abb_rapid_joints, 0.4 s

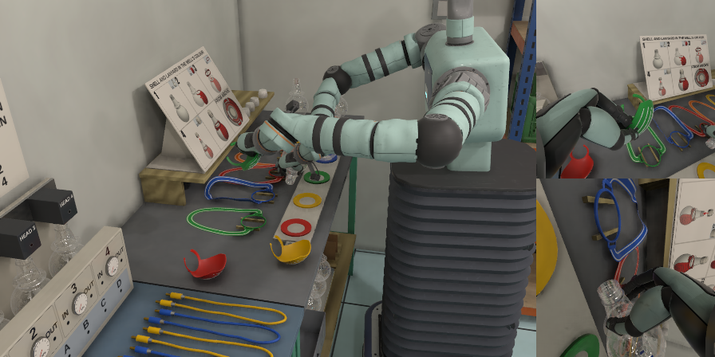R joints 77 14 -91 82 85 -135 129, 477 -53 840, -4 -62 -78, 100 -7 0, 31, tips 13 16 104, 20 58 105, 6 61 105. L joints 45 93 -41 100 145 -46 24, 502 313 1081, -7 -70 -71, -99 10 0, 0, tips 12 -32 103, 19 -39 105, 5 -41 105. Torso joints 266. Base. Camera 270 1400 1596, 17 -87 -47, -98 -17 -5
T_ROB_R: MoveAbsJ [77.2,14.2,-90.7,82.2,84.7,-134.8,129.5], vmax, fine, tool0;
T_ROB_R: g_MoveTo 30.7;
T_ROB_R: Set_thumb [12.9,16.1,104.4];
T_ROB_R: Set_index [20.0,57.9,105.2];
T_ROB_R: Set_middle [5.8,61.0,105.2];
T_ROB_L: MoveAbsJ [45.4,93.1,-40.5,100.5,144.7,-46.4,23.8], vmax, fine, tool0;
T_ROB_L: g_MoveTo 0.0;
T_ROB_L: Set_thumb [11.7,-31.8,103.5];
T_ROB_L: Set_index [19.0,-39.3,104.6];
T_ROB_L: Set_middle [5.0,-41.0,104.7];
Set_torso [265.8];
Set_base [0.0,0.0,0.0];

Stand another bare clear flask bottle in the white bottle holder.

T_ROB_R: MoveAbsJ [84.9,19.7,-87.7,92.8,97.4,-141.6,137.4], vmax, fine, tool0;
T_ROB_R: g_MoveTo 15.6;
T_ROB_R: Set_thumb [14.7,41.8,96.6];
T_ROB_R: Set_index [18.2,44.8,101.4];
T_ROB_R: Set_middle [4.8,46.9,100.2];
T_ROB_L: MoveAbsJ [45.4,93.2,-40.5,100.7,144.6,-46.3,23.8], vmax, fine, tool0;
T_ROB_L: Set_thumb [16.3,-53.9,93.4];
T_ROB_L: Set_index [15.6,-27.8,98.8];
T_ROB_L: Set_middle [4.3,-30.3,98.4];
